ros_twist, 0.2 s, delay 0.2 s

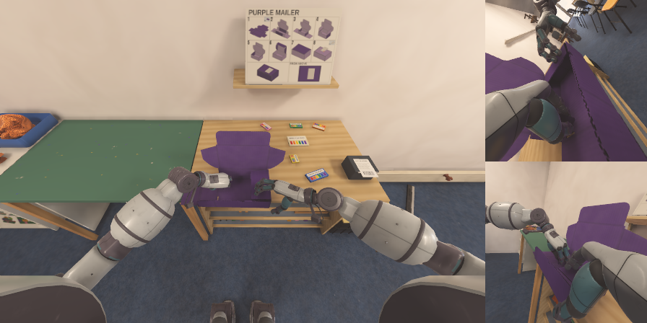R 438 -104 875, -2 55 -84, 66 63 40, 92, tips 21 7 154, 30 111 155, 6 127 154. L 556 101 826, 46 -3 -89, -16 98 -11, 0, tips 23 -47 152, 31 -65 153, 7 -63 154. Base. Head 0 50. Camera 103 1 1544, 64 0 -77, 0 -100 0

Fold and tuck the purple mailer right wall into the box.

right_twist: {linear: {x: 0.007, y: -0.017, z: 0.002}, angular: {x: -0.11, y: -0.08, z: 0.29}}
right_gripper: {position: 0.076}
right_thumb: {thumb_x: -0.011, thumb_y: -0.158, thumb_z: 0.015}
right_index: {index_x: 0.002, index_y: 0.099, index_z: 0.005}
right_middle: {middle_x: -0.002, middle_y: -0.006, middle_z: 0.002}
left_twist: {linear: {x: 0.000, y: 0.000, z: 0.000}, angular: {x: 0.00, y: 0.00, z: 0.00}}
left_gripper: {position: 0.000}
left_thumb: {thumb_x: 0.000, thumb_y: 0.000, thumb_z: 0.000}
left_index: {index_x: 0.000, index_y: 0.000, index_z: 0.000}
left_middle: {middle_x: 0.000, middle_y: 0.000, middle_z: 0.000}
cmd_vel: {linear: {x: 0.000, y: 0.000}, angular: {z: 0.00}}
head: {pan: 0.00, tilt: 0.00}
